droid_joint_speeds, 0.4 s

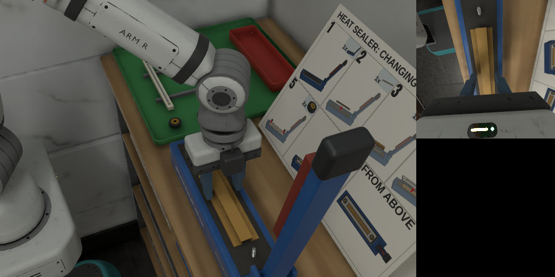R joints 34 9 117 0 54 62, 411 -235 89, 0 0 -100, 99 -11 0, 43. Torso joints 380. Base. Camera 157 -687 717, 32 63 -70, 89 -46 -1

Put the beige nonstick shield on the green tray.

[0.00, 0.03, 0.03, 0.00, -0.06, 0.00, 0.70, 0.000, 0.000, 0.000, 0.000]
